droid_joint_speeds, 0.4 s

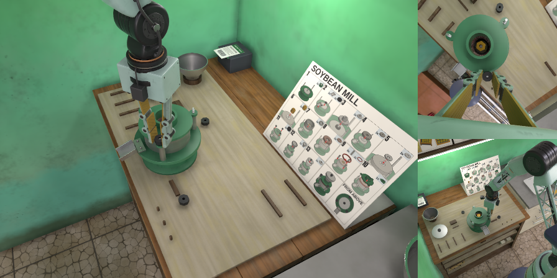R joints -16 31 123 0 26 -23, 622 171 190, 0 0 -100, 64 -77 0, 31. Torso joints 230. Base. Camera 463 -462 835, 31 62 -72, 90 -44 0

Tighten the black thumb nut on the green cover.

[0.00, 0.00, 0.00, -0.01, 0.00, 1.52, 0.91, 0.000, 0.000, 0.000, 0.000]
